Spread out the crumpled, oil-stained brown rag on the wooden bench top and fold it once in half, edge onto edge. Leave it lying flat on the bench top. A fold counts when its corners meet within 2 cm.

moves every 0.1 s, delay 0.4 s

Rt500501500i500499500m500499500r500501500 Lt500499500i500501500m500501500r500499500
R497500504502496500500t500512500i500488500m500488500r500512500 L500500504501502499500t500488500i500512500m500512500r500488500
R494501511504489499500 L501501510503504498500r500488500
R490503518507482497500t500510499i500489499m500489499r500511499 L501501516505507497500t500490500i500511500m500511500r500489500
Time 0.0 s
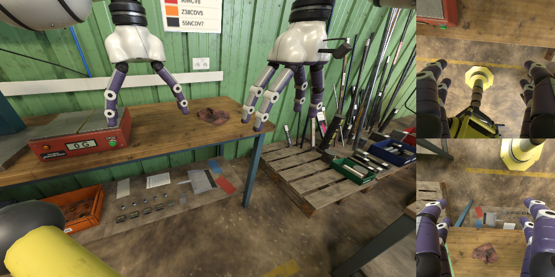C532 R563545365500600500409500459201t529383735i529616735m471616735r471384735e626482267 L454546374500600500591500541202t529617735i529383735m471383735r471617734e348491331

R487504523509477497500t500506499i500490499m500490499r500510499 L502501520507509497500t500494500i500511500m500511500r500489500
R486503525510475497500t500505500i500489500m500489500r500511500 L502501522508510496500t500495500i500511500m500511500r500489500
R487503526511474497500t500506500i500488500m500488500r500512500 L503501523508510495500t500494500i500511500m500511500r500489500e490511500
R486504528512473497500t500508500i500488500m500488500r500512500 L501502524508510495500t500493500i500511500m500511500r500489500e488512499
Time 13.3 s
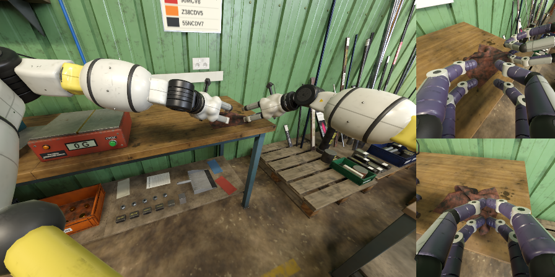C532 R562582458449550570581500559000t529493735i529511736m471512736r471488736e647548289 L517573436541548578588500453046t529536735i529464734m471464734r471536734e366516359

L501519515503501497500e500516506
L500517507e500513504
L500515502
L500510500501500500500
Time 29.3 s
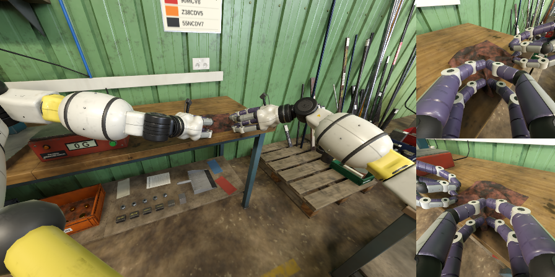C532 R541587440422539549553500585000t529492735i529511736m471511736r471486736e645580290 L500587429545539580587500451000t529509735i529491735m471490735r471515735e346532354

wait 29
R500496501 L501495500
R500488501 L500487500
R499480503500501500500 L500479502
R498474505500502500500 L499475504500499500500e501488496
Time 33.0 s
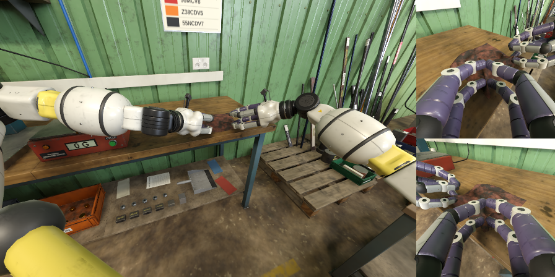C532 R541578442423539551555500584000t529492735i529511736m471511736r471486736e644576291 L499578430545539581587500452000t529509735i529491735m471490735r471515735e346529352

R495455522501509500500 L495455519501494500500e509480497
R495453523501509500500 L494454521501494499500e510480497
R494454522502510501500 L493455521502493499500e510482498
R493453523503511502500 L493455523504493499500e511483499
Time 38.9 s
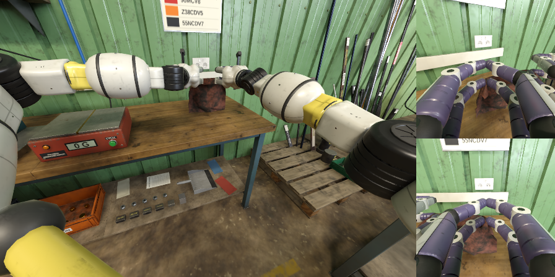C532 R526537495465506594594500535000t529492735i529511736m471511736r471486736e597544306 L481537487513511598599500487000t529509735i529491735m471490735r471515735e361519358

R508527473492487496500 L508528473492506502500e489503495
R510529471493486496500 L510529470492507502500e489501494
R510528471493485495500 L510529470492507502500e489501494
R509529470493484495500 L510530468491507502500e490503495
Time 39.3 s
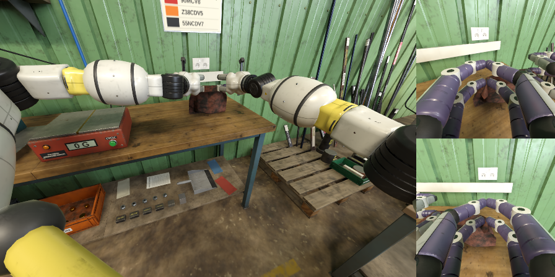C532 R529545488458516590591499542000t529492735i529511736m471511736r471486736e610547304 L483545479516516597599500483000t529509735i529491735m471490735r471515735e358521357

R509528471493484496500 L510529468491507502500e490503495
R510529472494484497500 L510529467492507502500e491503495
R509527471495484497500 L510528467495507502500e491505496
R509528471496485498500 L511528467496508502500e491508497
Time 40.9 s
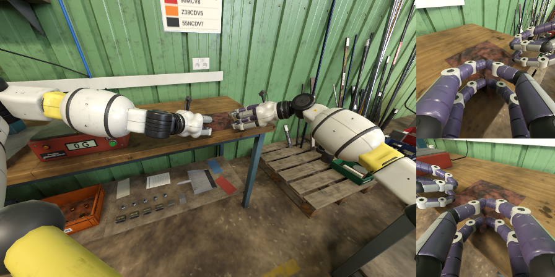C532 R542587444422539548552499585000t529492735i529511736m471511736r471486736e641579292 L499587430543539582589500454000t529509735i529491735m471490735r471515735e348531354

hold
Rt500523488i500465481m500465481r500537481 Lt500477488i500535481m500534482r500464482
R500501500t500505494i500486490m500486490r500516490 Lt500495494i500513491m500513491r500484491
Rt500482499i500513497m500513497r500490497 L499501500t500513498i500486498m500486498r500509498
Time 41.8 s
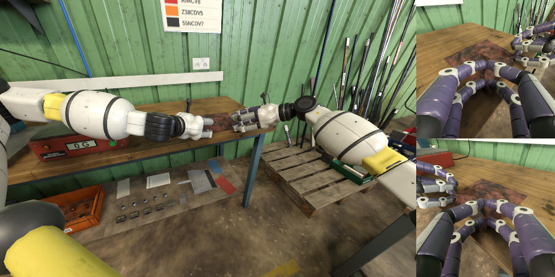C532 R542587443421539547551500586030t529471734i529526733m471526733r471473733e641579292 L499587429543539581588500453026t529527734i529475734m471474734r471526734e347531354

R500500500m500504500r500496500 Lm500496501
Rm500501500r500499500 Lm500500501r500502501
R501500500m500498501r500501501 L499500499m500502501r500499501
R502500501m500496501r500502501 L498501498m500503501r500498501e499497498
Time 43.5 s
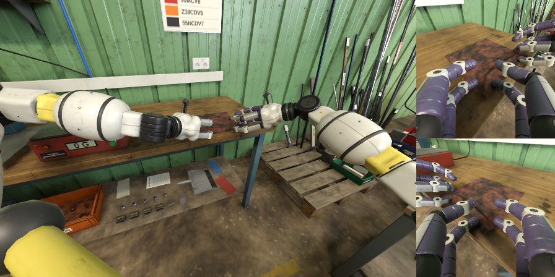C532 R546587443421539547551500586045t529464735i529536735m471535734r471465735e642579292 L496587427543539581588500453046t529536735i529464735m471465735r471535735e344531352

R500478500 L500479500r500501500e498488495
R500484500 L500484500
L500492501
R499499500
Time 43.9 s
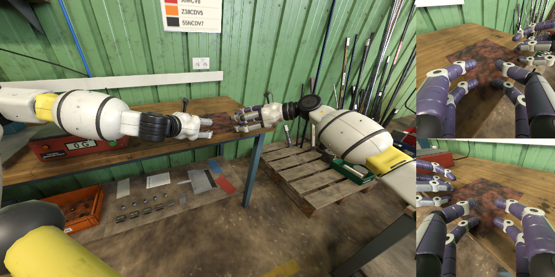C532 R546583443421539547551500586045t529464735i529536735m471535734r471466734e642576292 L496584427543539581588500453046t529536735i529464735m471465734r471535734e344530351

hold
hold
hold
L500500500
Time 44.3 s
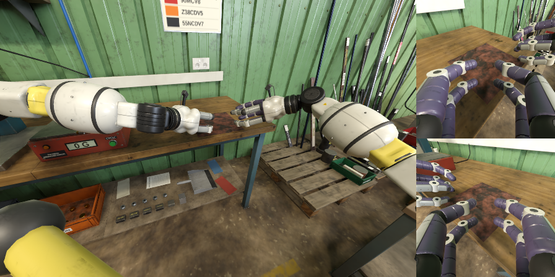C532 R546578443421539547551500586045t529464735i529536735m471535734r471465734e642574293 L496578427543539581588500453046t529536735i529464735m471464734r471535734e344527350

R499500500
hold
hold
hold
R498507496500501500500 L502507498
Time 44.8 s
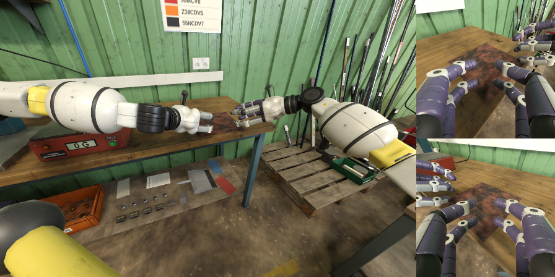C532 R546578443421539547551500586045t529464735i529536735m471535734r471465734e642574293 L496578427543539581588500453046t529536735i529464735m471464734r471535734e344527350

R496514493 L504513497
R497517494 L504516498
R499515497500500501500 L502515499
R499513498 L501514499500501500500
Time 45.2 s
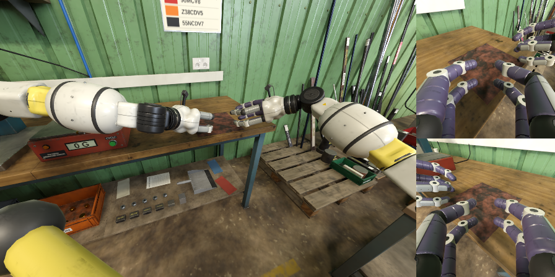C532 R545579442421539547552500586045t529464735i529536735m471536734r471465734e643575292 L496579427543539581588500453046t529536735i529464735m471464734r471535734e344528351

R500513499 L501511499
L500507500
R500502500
Rr500499500 Lm500500501
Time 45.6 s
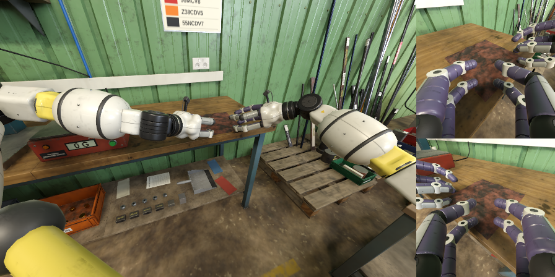C532 R544586440421539548552500585045t529464735i529536735m471536734r471465734e645579290 L497585426543539581588500453046t529536735i529464735m471464734r471535734e345531353

Lr500501501
Rt500505500i500495500m500496500r500504500 L500502500t500495500i500505500m500504501r500497501
Rt500506500 Lm500505500r500496501
R499502500t500506500i500495500m500495500r500504500 L501503501t500495500i500505500m500506500r500495500
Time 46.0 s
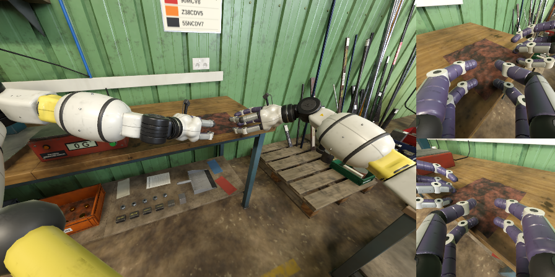C532 R544587440421539548552500585045t529464735i529536735m471535734r471465734e645580290 L497587426544539581588500453046t529536735i529464735m471464734r471535734e345532353

Rt500506500i500495500m500495500r500504500 L502503501t500495500i500505500m500506500r500494500
R498502500t500506500i500495500m500495500r500504500 Lt500495500i500505500m500506500r500494500e503497501
Rt500506500i500495500m500495500r500504500 L501502501t500495500i500505500m500506500r500494500
R498502500t500506500i500495500m500495500r500504500 L501503501t500495500i500505500m500506500r500494500
Rt500506500i500495500m500495500r500504500 L501503501t500495500i500505500m500506500r500494500
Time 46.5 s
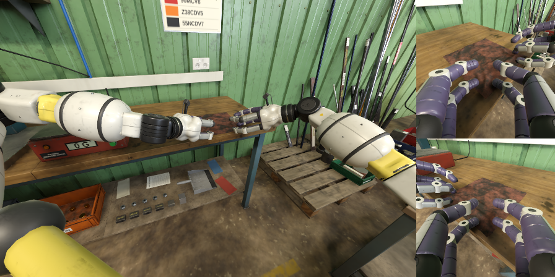C532 R544587440421539548552500585034t529471735i529531735m471531734r471468734e645580290 L498587426544539581588500453035t529530735i529469735m471469735r471532735e345531353

R499502500t500506500i500495500m500495500r500505500 L501503501t500495500i500505500m500506500r500494500
R498502500t500506500i500495500m500495500r500505500 L501503502t500495500i500505500m500506500r500493500
Rt500506500i500495500m500495500r500505500 L501503502t500495500i500505500m500506500r500493499
R499502500t500506500i500494500m500495500r500505500 L501503501t500495500i500505500m500506500r500493499
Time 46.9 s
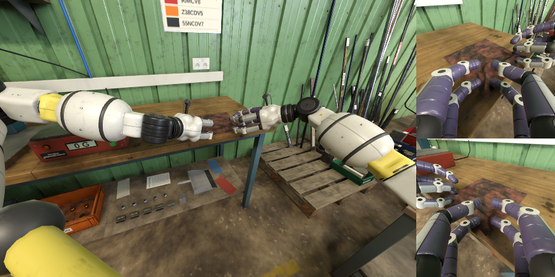C532 R543587440421539548552500585018t529480735i529524735m471525734r471473734e645580290 L498587426544539581588500453021t529522735i529476735m471477735r471525735e346531354

R499502500t500506500i500494500m500495500r500506500 L501503501t500495500i500506500m500506500r500493499
R498502500t500506500i500494500m500495500r500506500 Lt500495500i500506500m500506500
Rt500506500i500494500m500495500r500507499 L500503502t500495500i500506500m500506500r500494500
R499502500i500494499m500495500r500507499 L501503502t500495500i500506500m500506500r500494500
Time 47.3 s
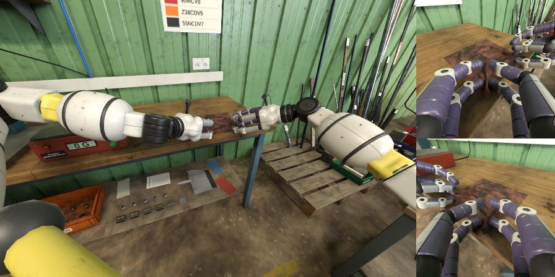C532 R543587440421539548552500585006t529487735i529518735m471520735r471476735e645580290 L499587427544539581588500453010t529517735i529481735m471483735r471520735e347530354

R499502500i500492499m500495500r500507499 Lt500495499i500506499m500506499r500493499
R499502500i500491499m500495500r500507500 L501503501t500494500i500507499m500503499r500497499
R499502500i500491498m500495500r500506499 L501503501t500493497i500510496m500511495r500489495
R499503500m500494500r500507499 Lt500485493i500522489m500523489r500476489
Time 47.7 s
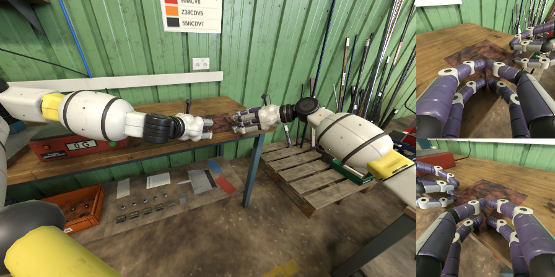C532 R542587440421539548552500585000t529492736i529514736m471514735r471481735e645580290 L500587427544539581588500453000t529511735i529487735m471489735r471515736e348530354

Rt500506497i500491496m500496498r500506498 Lt500476487i500535481m500536481r500464482
Rt500513494i500480492m500485493r500517493 Lt500473486i500539479m500541478r500459479
Rt500522489i500468484m500473486r500529486 Li500539479
Rt500529484i500458477m500462479r500539479
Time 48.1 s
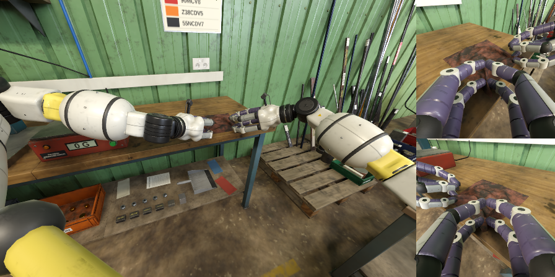C532 R542587439421539548552500585000t529491737i529512737m471511736r471485736e645580290 L500587427544539581588500453000t529508735i529489736m471489736r471515736e348530355

hold
Rt500528485
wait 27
R500494501 L500495501
R500486500 L500486501
R500477498500501499500 L500477499499499500500e500486495
R500472496500503499500 L501472496e502481494
R501465494499505498500 L502465494499498501500e506476494
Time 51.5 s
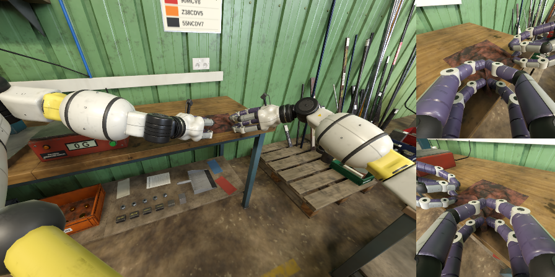C532 R542587439421539548552500585000t529493736i529511736m471511735r471486735e645580290 L500587427544539581588500453000t529508735i529489735m471490736r471515736e348530354

R502458492498506498500e514462493 L503459492498497502500e509472494
R503450489498507498500 L504451490497496502500e512467493
R503447488498508497500 L504447490496495502500e514465492
R503447489498508496500 L504447490496495502500e515464491
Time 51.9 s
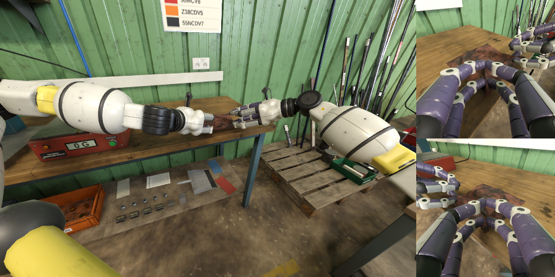C532 R542575438424540551556500583000t529493736i529511736m471511735r471486735e647572289 L500575426542540581589500454000t529508735i529489735m471490736r471515736e348523352

R502445488497508497500 L504445489497495501500e516464489
R503445488497508497500 L504445489497495501500e516466489
R503451490498509497500 L504450491497495502500e517469490
R501468495498509497500 L502468496497495502500e515477493
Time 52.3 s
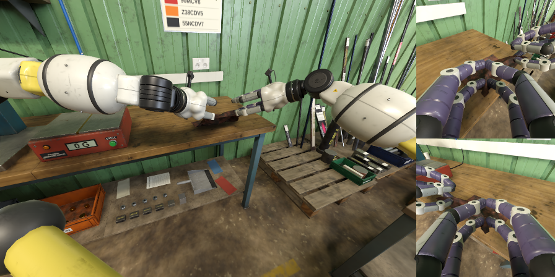C532 R543556435431544558564500577000t529493736i529511736m471511735r471486735e653552285 L501556422538544581591500458000t529508735i529489735m471490736r471515736e353509348

R498493500498508497500 L500492501498496501500e511489499
R496521510499506498500 L497521510e503505505
R495537516501503500500 L495537517501499500500e497516509
R494541520502502501500 L492541520e493523511
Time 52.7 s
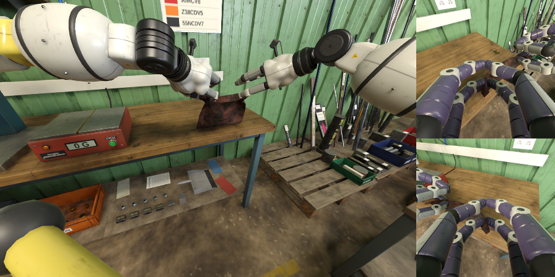C532 R545535431440548564573500568000t529493736i529511736m471511735r471486735e652533282 L503535418532549581593499464000t529508735i529489735m471490736r471515736e359497344

R492538524502502501500 L491538524502499499500e492522510
R489535526502502501500 L488537526502499499500e492522509
R488535529502503501500 L487537528502499500500e491523509
R489534530502503501500 L487534530502499500500e491522508
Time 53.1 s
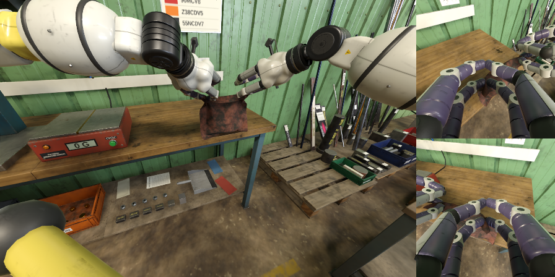C532 R543544435446550568578500562000t529493736i529511736m471511735r471486735e650534284 L501543422528551581594500467000t529508735i529489735m471490736r471515736e359501347

R488533529502503501500 L487533530503499499500e491522507
R488531531503504501500 L486532530
R488528533504504502500 L486528532502499499500
R487524533505505503500 L485523534502499499500
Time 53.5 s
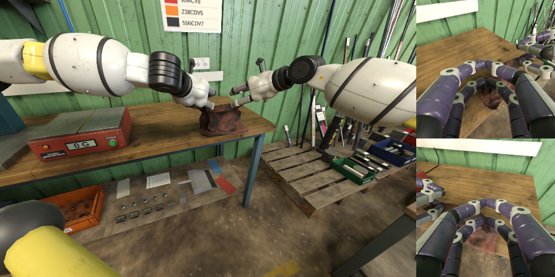C532 R539558447448548570580500560000t529493736i529511736m471511735r471486735e643542290 L496559434527549583595500469000t529508735i529489735m471490736r471515736e357510351

R488520534507507503500 L486520535502500499500
R487516534508507503500 L485516535503499499500e494515503
R487514534508507503500 L485513535e496511502
R488514535508508504500 L485513536502499499500e496511502
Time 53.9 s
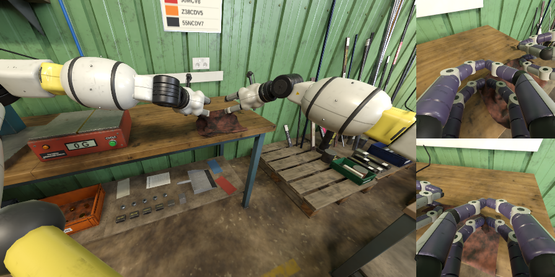C532 R533572462449544574583501556000t529493736i529511736m471511735r471486735e632551297 L490572449526546585596500471000t529508735i529489735m471490736r471515736e354519354

R487512535508507504500 L484512535502499499500
R489507527506504502500 L488507526502500500500
R495502517504501500500 L492501515502502500500
R501494505500497498500 L498494501501503500500
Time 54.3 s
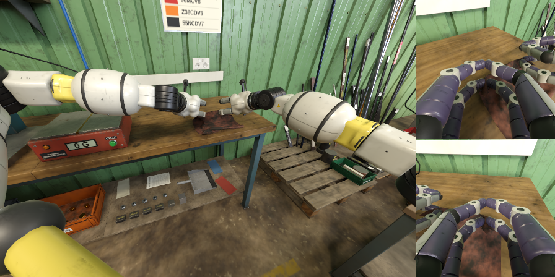C532 R528577475453536581587500550000t529493736i529511736m471511735r471486735e619557303 L485577463525544586596500472000t529508735i529489735m471490736r471515736e353524355

R504491495495492496500 L501492490499503500500
R507488486493489495500 L504489482498504501500
R507487480492486495500 L506488477498505501500
R508490477493485495500 L507491474498505501500e491493491
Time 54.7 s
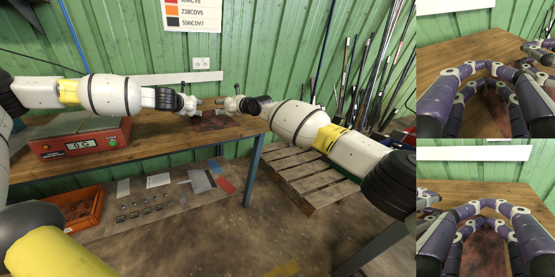C532 R524579484454530584588499548000t529493736i529511736m471511735r471486735e609561306 L481579473526542587596500471000t529508735i529489735m471490736r471515736e351526355

R508496474494485496500 L508496473498506501500e492495492
R509503473496486497500 L509503472498507500500e490500492
R509509474498487499500 L508510473498507500500
R509513475498488500500 L507513476499506501500
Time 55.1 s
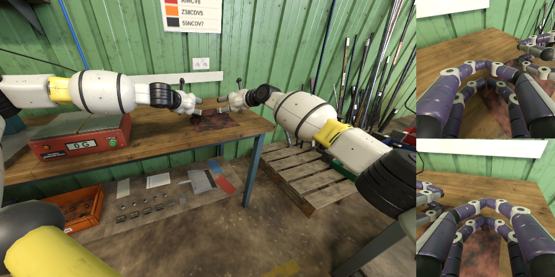C532 R526574475442542570576499564000t529493736i529511736m471511735r471486735e608559306 L484574463532545584593500465000t529508735i529489735m471490736r471515736e347524352

R508512478498489500500 L506512479499506501500
R505508484499492500500 L504508484
R502505492499495500500 L501504493499502500500
hold
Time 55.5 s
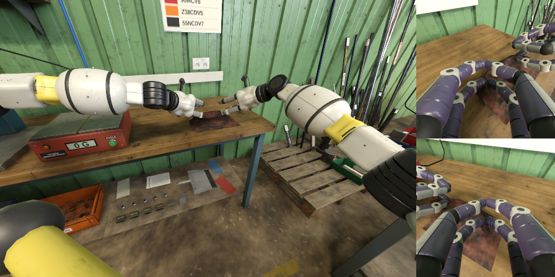C532 R529576465433546558565499576000t529493736i529511736m471511735r471486735e615561304 L487576452538546580590500457000t529508735i529489735m471490736r471515736e343525349

L500501501499501500500
R500500500
hold
hold
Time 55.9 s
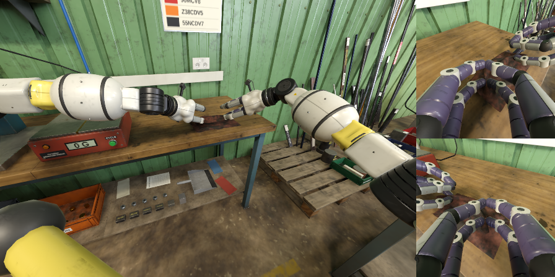C532 R531579459428547552558500581000t529493736i529511736m471511735r471486735e617563303 L489578447542547578588500453000t529508735i529489735m471490736r471515736e341527348

hold
hold
hold
hold
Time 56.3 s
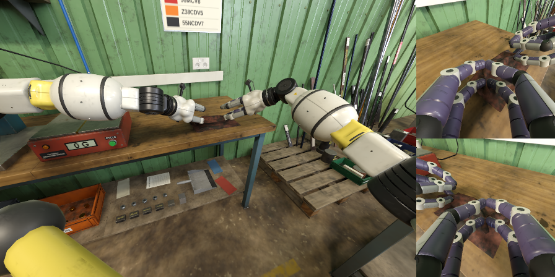C532 R531579459428547551558500581000t529493736i529511736m471511735r471486735e617563304 L489579447542547577588500452000t529508735i529489735m471490736r471515736e341527348

R507504495501498501500 L505504492501498499500
R514507491502495503500 L511508484503497499500
R520510490502494504500 L515510480504496499500e514499511
R518511490502493504500 L514509481504496498500e516497511
R515509490502493504500 L512509483504497498500
R514511492502494503500 L511510486503498499500
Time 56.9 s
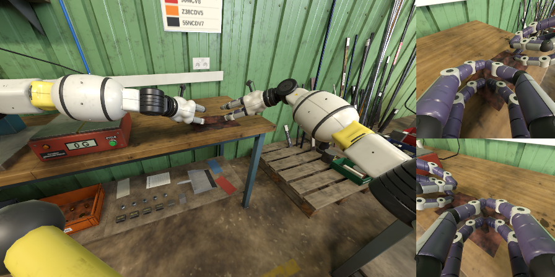C532 R533580457426545550556500583000t529493736i529511736m471511735r471486735e620566303 L491580444541545579589500454000t529508735i529489735m471490736r471515736e342528350

R509512496 L506512492501498500500
R503512498 L502511496
R500508499 L500508499
hold
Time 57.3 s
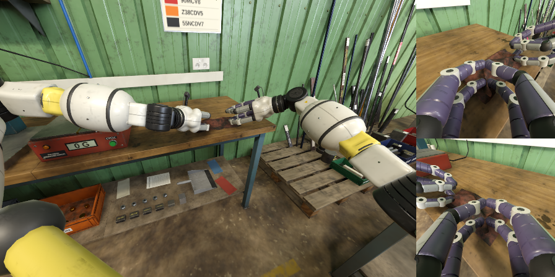C532 R540584453419539544548500588000t529493736i529511736m471511735r471486735e623572301 L497585436538539584591499459000t529508735i529489735m471490736r471515736e349528354

L499502500
hold
Lm500540478
R502502501t500518489i500470483m500473485r500529485 L498503501t500483490i500528484m500529484r500469484
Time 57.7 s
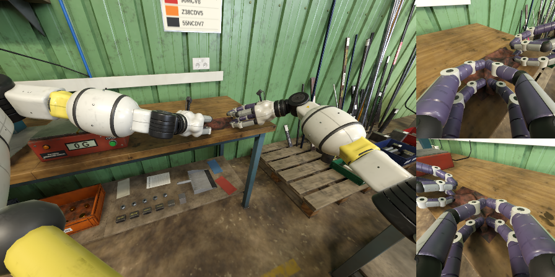C532 R540587453419539544547500588000t529493736i529511736m471511735r471486735e624575301 L497587436538539584591500459000t529508735i529489735m471490736r471515736e350529356

R502503502t500494496i500496493m500498494r500504494 L497504501500500501500t500505497i500502494m500503494r500494494
R503503502t500477500i500520498m500521499r500483499 L497504501t500518499i500480499m500479498r500516498
R503503502t500481500i500526500m500526501r500478500 L496504500t500526501i500475501m500474500r500521500
R505502501t500480502m500529503r500476502 L496503499m500470502r500524501
R503502501i500511501m500521501r500481501 L496503499m500478502r500520502
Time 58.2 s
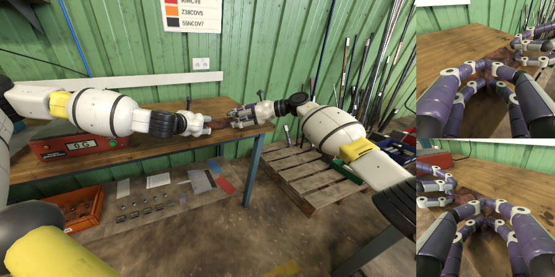C532 R540587453419539543547500588000t529490734i529510734m471511734r471485734e623575301 L497587436538539584591500459000t529510734i529489734m471490735r471515735e350530356

R503503502499500500500m500514501r500487501 L496503500m500484501r500515501
R503503502 L496503499
R504503502m500505501r500496501 L496504499m500493501
R506503502m500503501r500499500 L495504499r500503501
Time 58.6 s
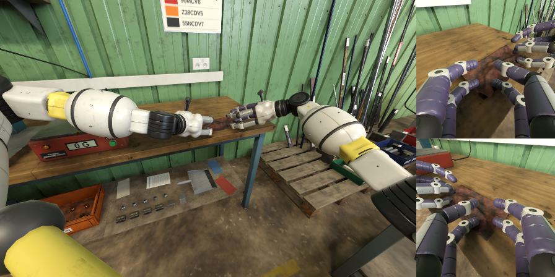C532 R542587453419539544547500588044t529466735i529535734m471538734r471463734e623574301 L495587436538539584591500459044t529535735i529465735m471464733r471535734e349530355

R505503502m500501501r500502500 L495504499m500498502r500501501
R505503502m500500501r500503500 L495504499m500499502r500499501
R505503503m500498501r500505500 L495504499m500500502r500497501
R506503502m500498501r500505500 L495504499m500500501r500495500
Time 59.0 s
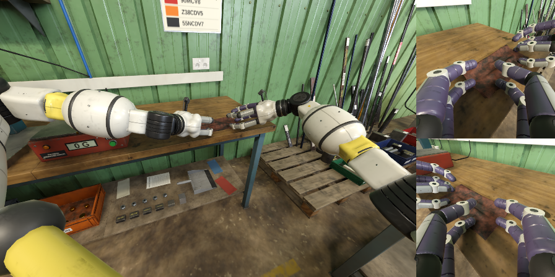C532 R543587454419539543547500588046t529464735i529536734m471543734r471456735e622573302 L494587435538539584591500459045t529535735i529465735m471458734r471543735e347531354

Rm500498500r500506500 Lm500500501r500494500
R502502501500500499500m500498500r500505500 L498503500m500501500r500493499
R501494501m500498500r500505500 L498495500499500501500r500493499e499493497
R501483501 L498484500m500501500r500494499e499489495
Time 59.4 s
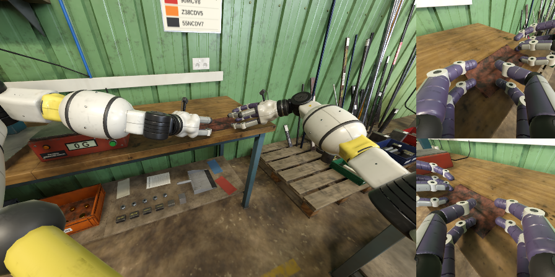C532 R544587454419539543547500588046t529464735i529536734m471539735r471460735e621573302 L492587435538538584591500459045t529535735i529465735m471461735r471542736e345531353

R505470498499501498500m500498500r500502500 L499470495498500501500m500502500r500496499e497481491
R509463494497503495500r500499500 L497463490495500502500r500500499
R516461490495505492500 L495461483492500504500m500502499r500501500
R520461488494505490500 L493462478489500505500
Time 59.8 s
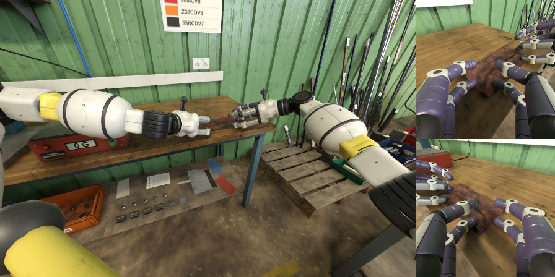C532 R545584454419539543547500588046t529464735i529536734m471537735r471465735e621571302 L492584434538539584591500459045t529535735i529465735m471461735r471535735e345529352

R521466488494505490500 L493465476489499505500
R520469489494505491500 L493468478490499505500e502472487
R517473490495504492500 L495473481491500505500
R513479492496503493500 L496479485493500504500
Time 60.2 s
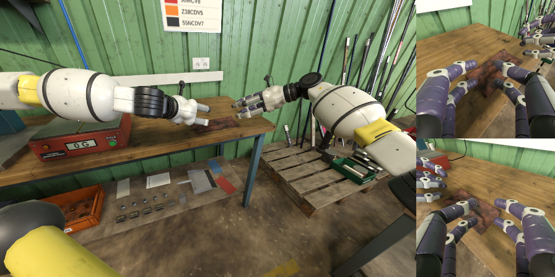C532 R551568451426549545553501585046t529464735i529536734m471536735r471465735e627557300 L490569428536549579591500458045t529535735i529465735m471464735r471535734e342520346

R508488496497502496500 L497488493495499502500
hold
hold
hold
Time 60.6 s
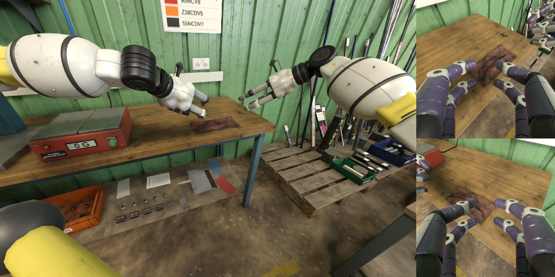C532 R559557447435561546558500581046t529464735i529536734m471536735r471464735e629544297 L487558419533560573591501458046t529535735i529465735m471464734r471535735e342511341

hold
L500500499
hold
L500500500
